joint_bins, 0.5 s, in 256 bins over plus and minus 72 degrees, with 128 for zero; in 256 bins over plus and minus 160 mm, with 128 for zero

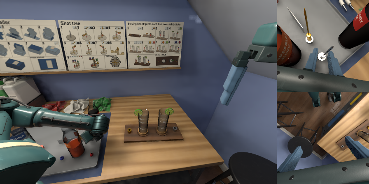R joints 120 29 -71 100 -55 115 -97, 337 -101 406, 0 0 -100, 0 100 0, 110. L joints 77 76 -104 129 42 -100 -43, 337 431 42, 13 63 -77, 98 -20 0, 25. Torso joints 436. Base. Head 26 29. Camera 111 39 511, 79 38 -48, 43 -90 0

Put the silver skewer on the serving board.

128 128 128 128 128 128 128 255 128 128 128 128 128 128 128 1 128 128 128 128 128 128
